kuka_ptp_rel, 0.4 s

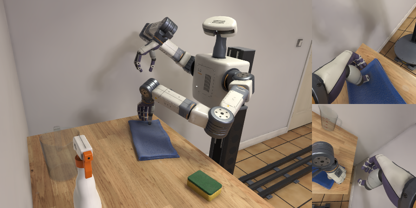R joints 124 18 -86 99 -92 101 -89, 489 -7 267, 0 0 -100, 97 -23 0, 32, tips 15 23 125, 21 70 125, 4 70 125, -13 71 122, -28 73 109. L joints 74 33 -68 97 101 -80 -44, 490 55 16, 1 7 -100, 26 96 7, 26, tips 15 -26 124, 21 -67 125, 4 -66 125, -13 -67 121, -28 -69 109. Torso joints 627. Camera 915 981 521, -41 -83 -38, -90 43 4

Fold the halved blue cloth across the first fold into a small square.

R: GRIP(32.3)
L: PTP_REL {A1 -0.12, A2 0.60, A3 0.24, A4 -0.23, A5 0.28, A6 -0.32, A7 -0.79}
L: GRIP(19.8)
L: SET_thumb({thumb_x -0.1, thumb_y 1.8, thumb_z -0.2})
L: SET_index({index_x 0.0, index_y 5.3, index_z 0.1})
L: SET_middle({middle_x 0.0, middle_y 6.8, middle_z 0.1})
L: SET_ring({ring_x 0.0, ring_y 6.9, ring_z 0.1})
L: SET_little({little_x -0.2, little_y 7.0, little_z 0.1})
